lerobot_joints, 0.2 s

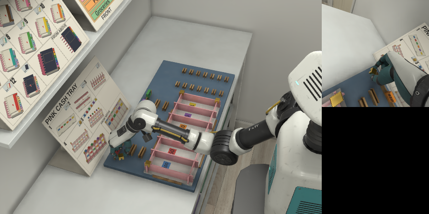R joints 29 10 78 29 -73 -32, 587 -247 82, 4 2 -100, 87 50 4, 6, tips 15 32 124, 16 62 125, 7 44 64, -10 41 57, -22 41 52. Torso joints 457. Base. Camera 193 626 1261, 18 -69 -70, -97 -23 -2
{"j1.pos": 28.6, "j2.pos": 10.0, "j3.pos": 77.8, "j4.pos": 29.5, "j5.pos": -72.7, "j6.pos": -32.2, "grip.pos": 6, "thumb_x.pos": 14.8, "thumb_y.pos": 31.9, "thumb_z.pos": 124.0, "index_x.pos": 15.6, "index_y.pos": 61.8, "index_z.pos": 125.0, "middle_x.pos": 7.0, "middle_y.pos": 43.7, "middle_z.pos": 64.2, "ring_x.pos": -9.9, "ring_y.pos": 41.3, "ring_z.pos": 56.8, "little_x.pos": -21.7, "little_y.pos": 40.9, "little_z.pos": 51.9, "t1.pos": 457.1, "forward.pos": 0.0, "left.pos": 0.0, "turn_left.pos": 0.0}

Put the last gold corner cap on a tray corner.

{"j1.pos": 22.5, "j2.pos": 13.8, "j3.pos": 89.9, "j4.pos": 37.5, "j5.pos": -80.9, "j6.pos": -35.8, "grip.pos": 0, "thumb_x.pos": 15.9, "thumb_y.pos": 43.6, "thumb_z.pos": 120.0, "index_x.pos": 17.2, "index_y.pos": 50.8, "index_z.pos": 121.4, "middle_x.pos": 6.9, "middle_y.pos": 44.8, "middle_z.pos": 62.5, "ring_x.pos": -10.0, "ring_y.pos": 41.4, "ring_z.pos": 56.4, "little_x.pos": -21.3, "little_y.pos": 40.9, "little_z.pos": 51.9, "t1.pos": 457.1, "forward.pos": 0.1, "left.pos": 0.1, "turn_left.pos": 0.0}
